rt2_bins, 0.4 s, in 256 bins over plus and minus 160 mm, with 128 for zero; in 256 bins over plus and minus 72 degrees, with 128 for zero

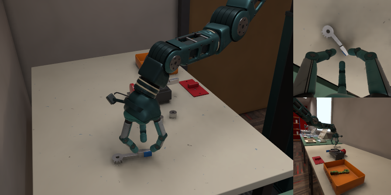R 634 257 47, 0 0 -100, -96 -29 0, 37, tips 0 -27 152, 23 14 153, -23 13 152. Base. Camera 782 850 535, -23 -84 -49, -96 28 -3

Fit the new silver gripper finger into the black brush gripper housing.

0 128 126 120 128 128 127 184 128 126 128 130 129 129 127 129 128 128 128 128
